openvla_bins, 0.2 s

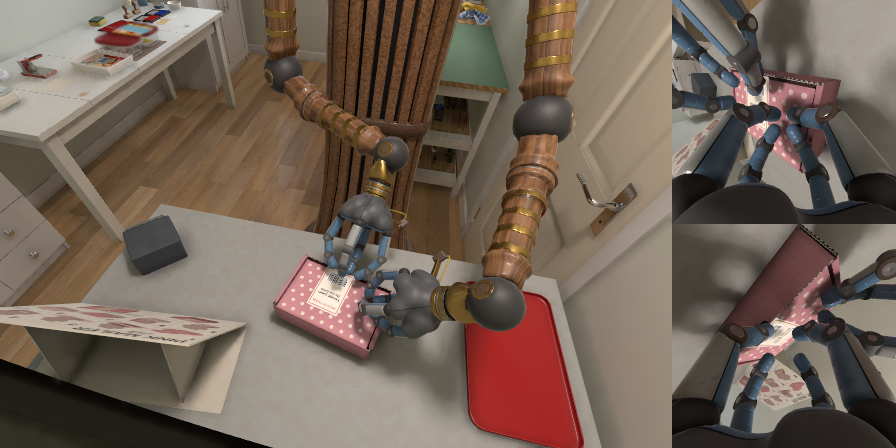R 27 103 760, -35 93 6, -27 -4 -96, 49, tips 0 -33 184, 30 0 179, 0 35 179, -34 0 179. L 83 176 719, -58 19 79, 80 -7 60, 20, tips 0 20 179, 20 0 179, 0 -20 179, -19 0 179. Base. Camera 751, 3 -66 -75

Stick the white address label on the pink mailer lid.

127 129 124 128 128 128 54 128 138 125 128 128 128 128 128 128 128 128 128 128 128 128 128 128 128 26 128 128 128 128 128 128 128 128 128 128 128 128 128 128 128
